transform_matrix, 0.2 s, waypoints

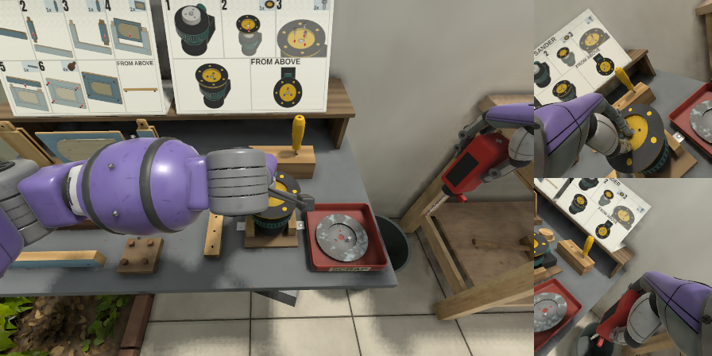R 415 -348 268, 0 0 -100, 98 21 0, 35, tips 15 21 124, 22 71 125, 4 72 125, -12 64 121. L 427 4 161, 7 -1 -100, -99 12 -7, 7, tips 14 -37 125, 24 -59 126, 6 -60 126, -10 -40 63. Base. Head 0 50. Camera 140 0 561, 64 0 -77, 0 -100 0
right matrix: -0.210 0.978 -0.001 0.415 0.978 0.210 -0.003 -0.348 -0.003 -0.001 -1.000 0.268; gripper: 0.035; thumb: 0.015 0.021 0.124; index: 0.022 0.071 0.125; middle: 0.004 0.072 0.125; ring: -0.012 0.064 0.121
left matrix: -0.121 -0.990 0.071 0.427 -0.993 0.120 -0.006 0.004 -0.002 -0.072 -0.997 0.161; gripper: 0.007; thumb: 0.014 -0.037 0.125; index: 0.024 -0.059 0.126; middle: 0.006 -0.060 0.126; ring: -0.010 -0.040 0.063
base: 0.000 0.000 0.000
head: 0.001 0.880

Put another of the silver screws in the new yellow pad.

right matrix: -0.210 0.978 0.000 0.415 0.978 0.210 -0.003 -0.348 -0.003 -0.001 -1.000 0.269; gripper: 0.021; thumb: 0.020 0.063 0.107; index: 0.020 0.045 0.116; middle: 0.005 0.056 0.119; ring: -0.012 0.064 0.122
left matrix: -0.121 -0.990 0.072 0.427 -0.993 0.121 -0.007 0.004 -0.002 -0.072 -0.997 0.161; gripper: 0.013; thumb: 0.014 -0.033 0.125; index: 0.024 -0.060 0.126; middle: 0.006 -0.061 0.126; ring: -0.010 -0.041 0.065
